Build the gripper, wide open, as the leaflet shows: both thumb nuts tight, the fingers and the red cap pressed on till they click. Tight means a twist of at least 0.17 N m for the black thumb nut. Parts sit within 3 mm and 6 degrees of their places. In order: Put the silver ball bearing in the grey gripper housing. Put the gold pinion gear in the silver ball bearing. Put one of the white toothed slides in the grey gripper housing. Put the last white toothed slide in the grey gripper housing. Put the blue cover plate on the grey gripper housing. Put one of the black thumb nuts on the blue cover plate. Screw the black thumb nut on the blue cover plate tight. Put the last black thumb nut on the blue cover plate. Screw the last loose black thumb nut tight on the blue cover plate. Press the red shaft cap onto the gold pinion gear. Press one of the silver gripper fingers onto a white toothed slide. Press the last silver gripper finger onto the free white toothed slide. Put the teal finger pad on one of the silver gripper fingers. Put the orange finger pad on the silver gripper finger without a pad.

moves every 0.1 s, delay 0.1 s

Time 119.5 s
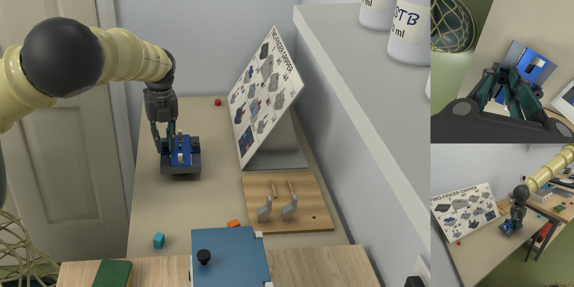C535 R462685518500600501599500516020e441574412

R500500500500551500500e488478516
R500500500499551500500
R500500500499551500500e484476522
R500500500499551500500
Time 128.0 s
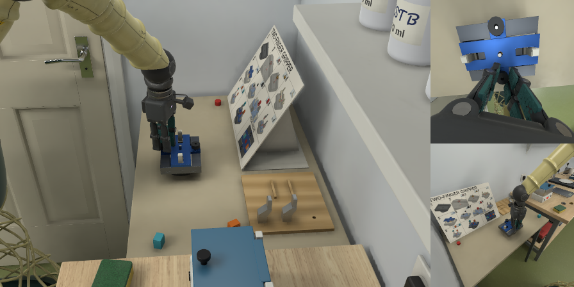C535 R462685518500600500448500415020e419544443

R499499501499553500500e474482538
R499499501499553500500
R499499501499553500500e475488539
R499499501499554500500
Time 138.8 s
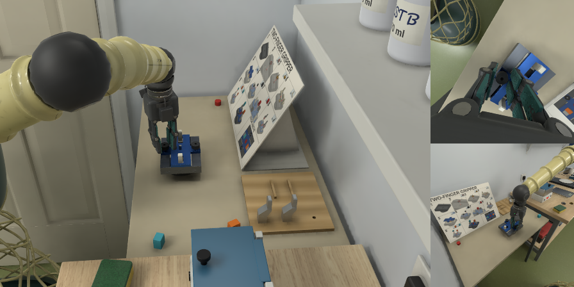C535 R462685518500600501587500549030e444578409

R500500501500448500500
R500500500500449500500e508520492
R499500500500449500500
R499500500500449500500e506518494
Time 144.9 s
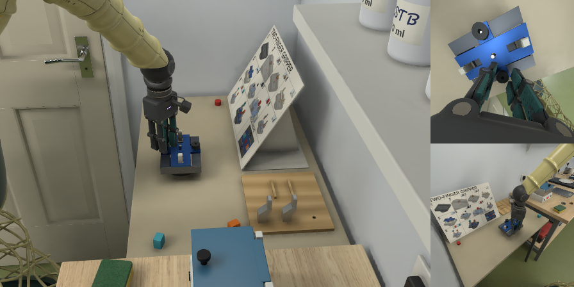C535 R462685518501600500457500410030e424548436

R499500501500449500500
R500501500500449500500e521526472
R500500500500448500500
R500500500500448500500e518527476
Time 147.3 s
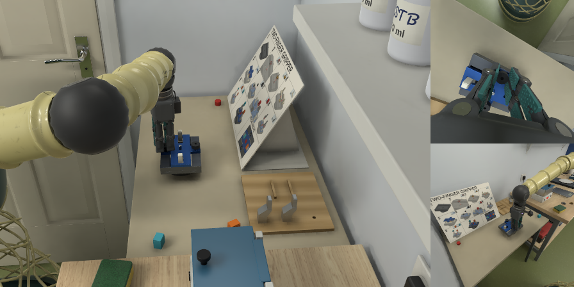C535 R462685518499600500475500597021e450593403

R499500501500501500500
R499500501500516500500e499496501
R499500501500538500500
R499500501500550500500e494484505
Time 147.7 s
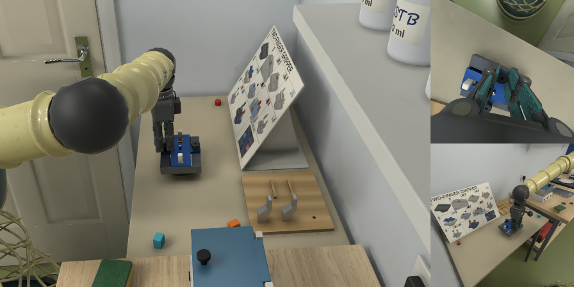C535 R462685518499600500485500599021e449593403

R499500501500552500500e494485505
R499500501500553500500e493483507
R499499501500553500500
R499499501500553500500e492480509
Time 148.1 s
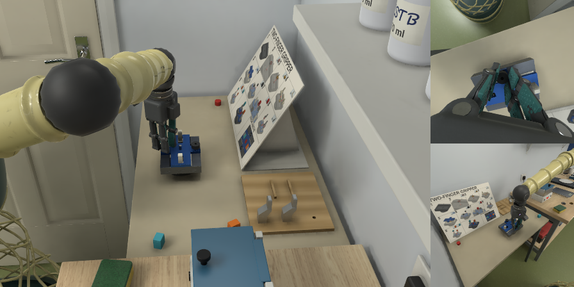C535 R462685518500600501559500581021e446585406

R499500501500552500500
R499500501500552500500e491479511
R499500501500552500500
R499500501500553500500e489478514
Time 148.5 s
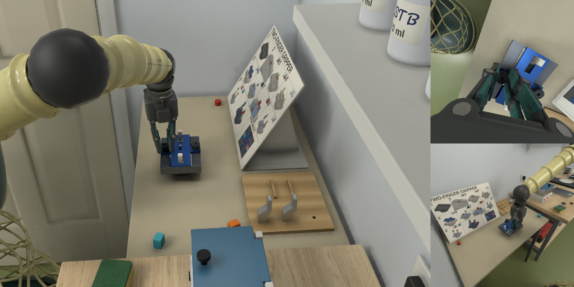C535 R462685518500600501599500513021e443576410

R499500501500553500500
R499499501500553500500e486476518
R499499501500552500500
R499499500500552500500e484475521
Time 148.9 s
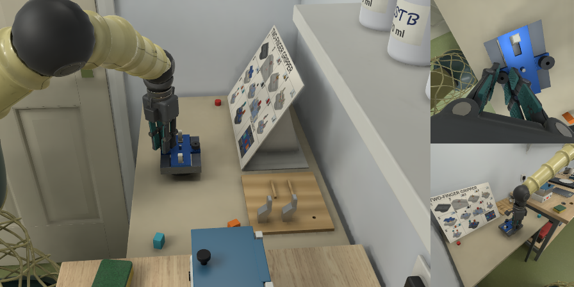C535 R462685518501600501571500429021e435563419

R499499500499552500500
R499499500499552501500e482475526
R499499501500552500500e481477527
R499499501500553500500
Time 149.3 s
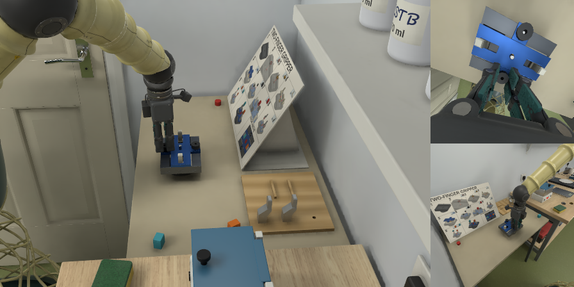C535 R462685518500600500509500400021e430555427

R499499501499553500500e477476533
R499499501499553500500
R499499501500552500500e476480535
R499499501500542500500
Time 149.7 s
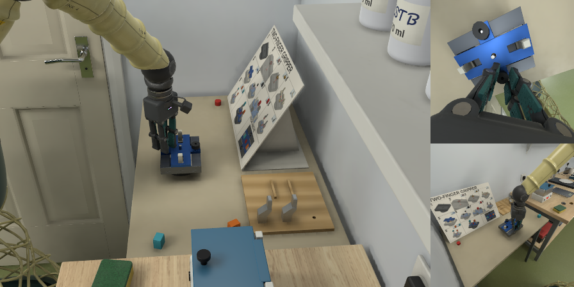C535 R462685518500600500427500432021e418543445

R500500500500498500500
hold
R500500500
hold
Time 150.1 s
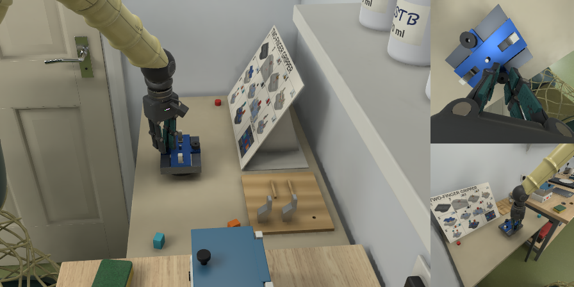C535 R462685518500600500421500438020e417542445

hold
R500500500500500500500
hold
hold
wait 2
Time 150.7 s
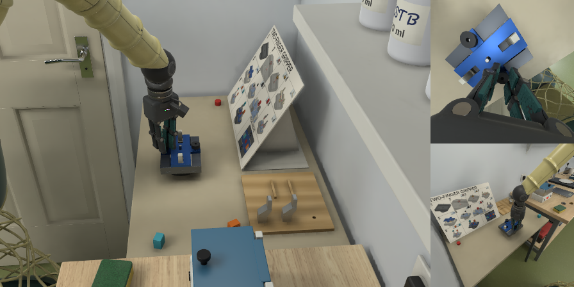C535 R462685518500600500422500438020e418543445

R500500500500500500515
R500500500500500500511
hold
hold
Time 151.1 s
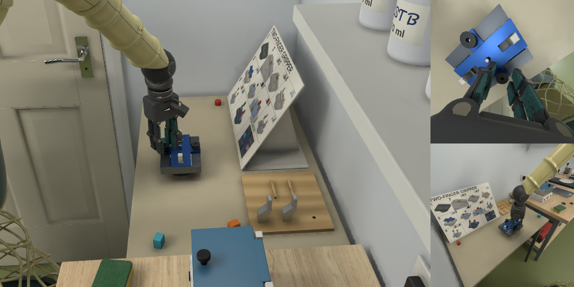C535 R463685518500600500422500438031e418543445

hold
hold
R500493501500499500500
R501487503500498500500
R504485512500496500500
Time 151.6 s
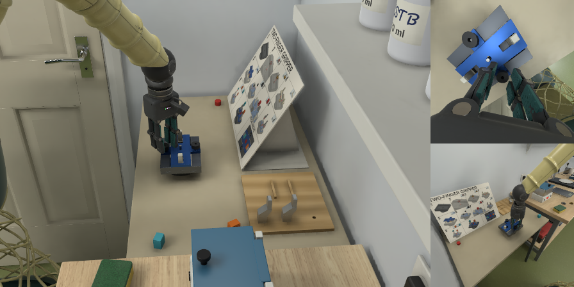C535 R463683518500600500422500437031e417542445

R508486523500494500509
R513485533500491500500e510509510
R517482540500488500500e513512513
R518479543500487500500e513513517
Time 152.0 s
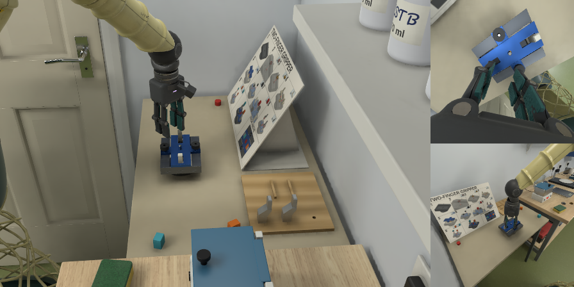C535 R468675532500600500432500427040e420545448

R518480545500487500500e513514520
R520487546500487500500e515518525
R522495548500487500500e518523530
R523499550501486500500e519527533
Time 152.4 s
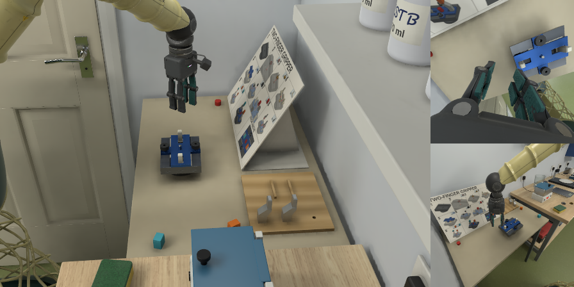C535 R476669549499600499446499416040e425550456

R522501551501486499500e517529534
R520501549501486499500e515530535
R519502547501486499500e513530535
R519510545501487499500e512533537
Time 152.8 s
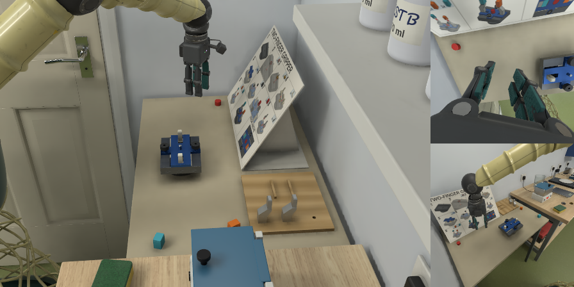C535 R487669573499600500467499405040e434567475

R518520544500488499500e512538538
R517528542500489499500
R516531540501489499500
R515532538501489499500
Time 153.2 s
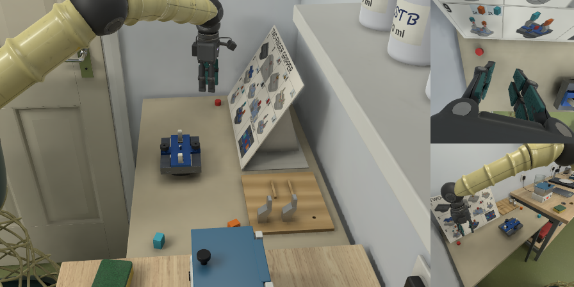C535 R494678590499600499482499402040e438580488

R514531536501490499500
R512527529501492499500
R509522520501494499500
R505516510
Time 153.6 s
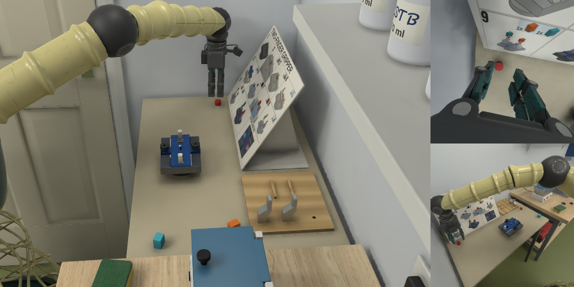C535 R500691605499600500497500400040e440603505

R502511503500499498500e502510503
R501506500e502504499
hold
hold
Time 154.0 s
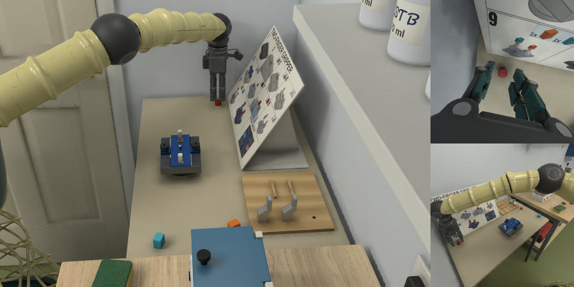C535 R501694606500600500498500400040e440605506

hold
hold
hold
R500499499
hold
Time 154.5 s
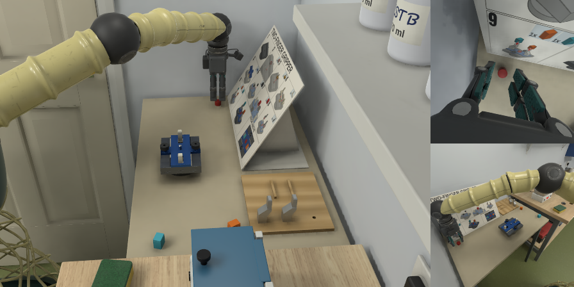C535 R501694606500600500498500400040e440605506

hold
hold
R499508500
R499515499
R500516499
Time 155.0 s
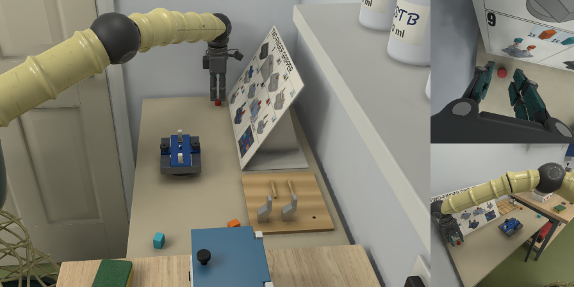C535 R501695605500600500498500400040e440605506

R500512500
R499506500
R499502500
hold
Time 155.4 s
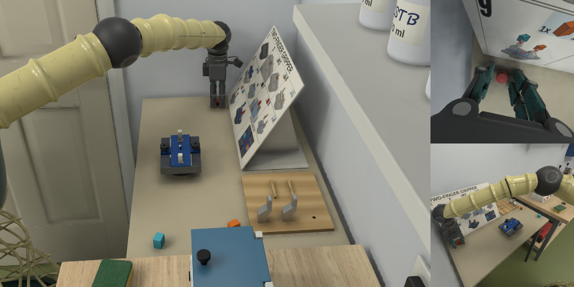C535 R501701605500600500498500400040e441608507

R500500500500500501460
hold
hold
hold
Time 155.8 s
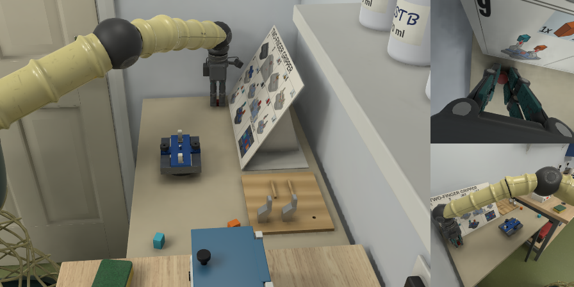C535 R501701605499600500498500400018e441608507

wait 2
R500495499
R500490496
R500487486
R501487475
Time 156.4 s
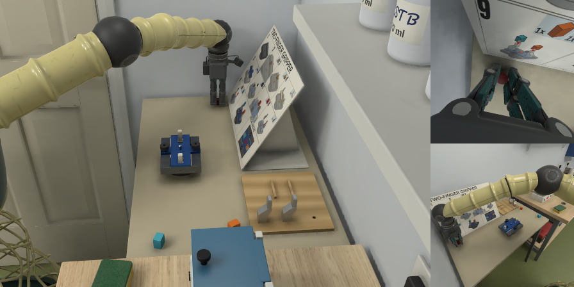C535 R501699604500600500498500400018e441606506

R502484464e507471465
R502481456e508468457
R502480451e507468454
R501480449e504469454
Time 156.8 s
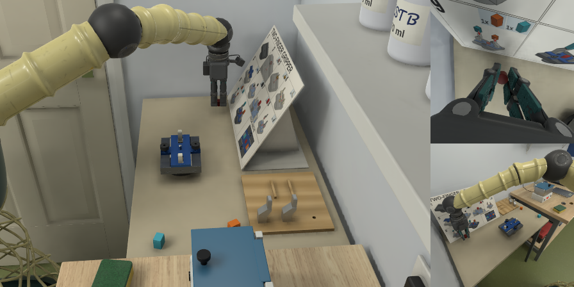C535 R501692590500600500498500400018e444594491

R498482448e501469453
R493482448e498469453
R488483448e496470453
R485485449e493472454
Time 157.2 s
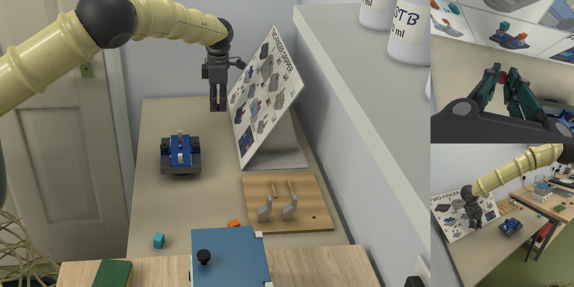C535 R500684567500600500498500400018e444579471

R483487450e491473454
R480488450e489474455
R476491453e487476458
R472495455e485478459
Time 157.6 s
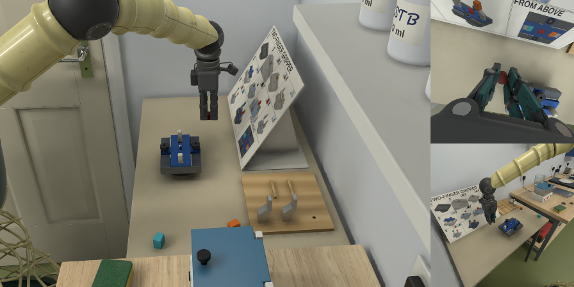C535 R491678542500600501498501400018e438564445

R469498457e484480461
R469499458e484482463
R474501465e487487470
R481503474e491492479
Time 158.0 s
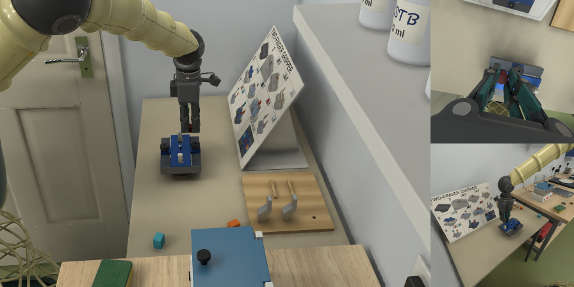C535 R477677524500600501498501400018e431556430

R490508486e497497491
R497510496e501501499
R499507500e502502502
Re501501500
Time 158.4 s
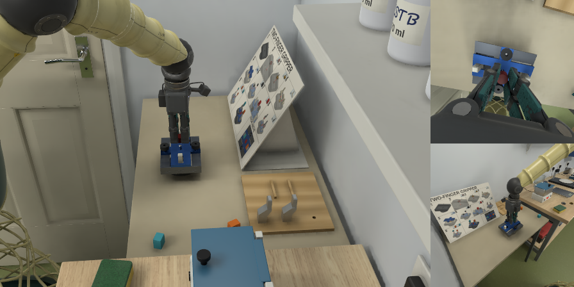C535 R473680518499600500498500400018e431556428

hold
hold
hold
R500500500
R500501500
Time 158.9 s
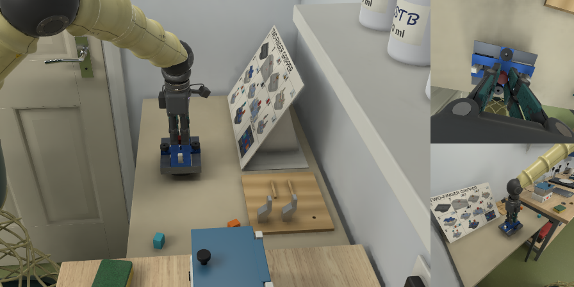C535 R473680518499600500498500400018e431556427

R500503500
R500505500
R500505500
R500504500
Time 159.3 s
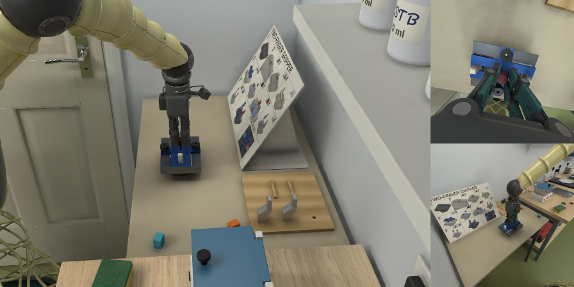C535 R473682518499600500498500400018e431556428

R500504500
R500505499
R500500500
hold
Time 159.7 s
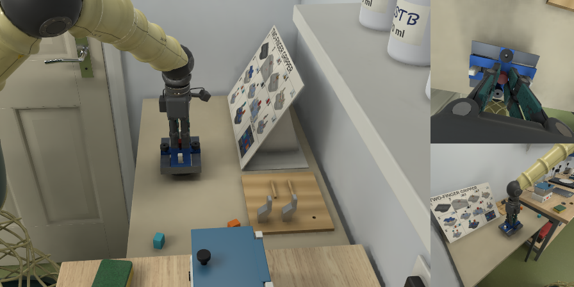C535 R474683518500600500498500400018e432557428

hold
hold
hold
hold
R499500500
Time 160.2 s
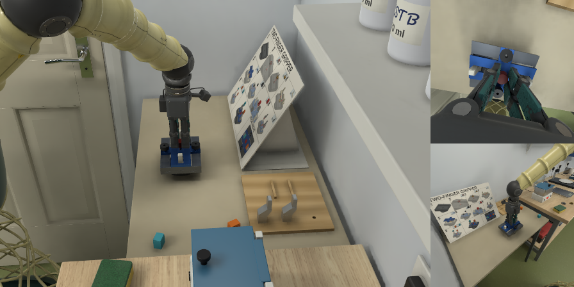C535 R474683518499600500498500400018e432557428

hold
R498500500
hold
R499501501
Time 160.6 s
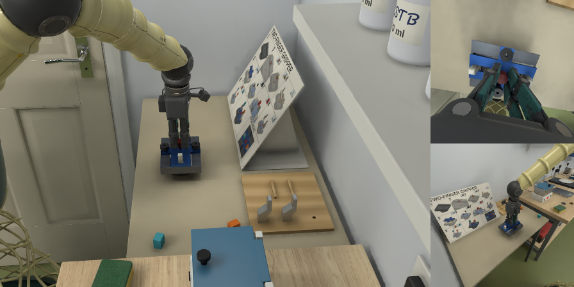C535 R473683518500600500498500400018e432557428

hold
R500501500
R500501500
R500501501
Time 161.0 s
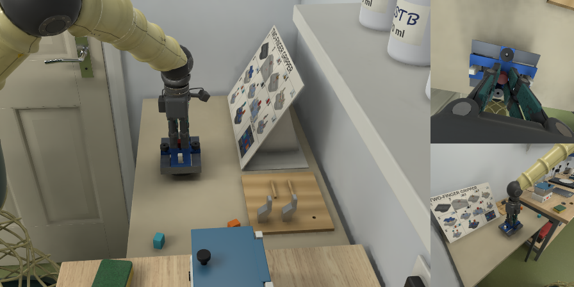C535 R473683518500600500498500400018e432557429

hold
R499499501
hold
R499500499
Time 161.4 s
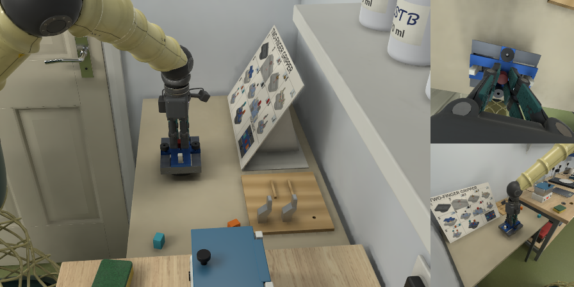C535 R473683518500600500498500400018e432557429

R499501499
R499502500
hold
hold
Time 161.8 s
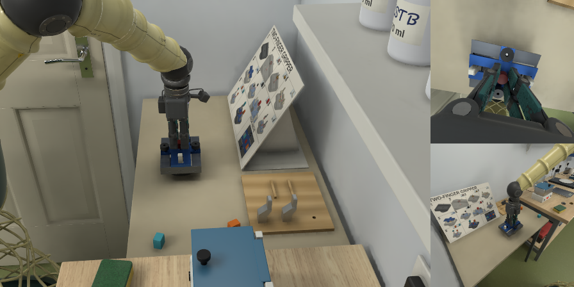C535 R473684518500600500498500400018e432557429

hold
R500502500
R500504501
R500504501
R499504500
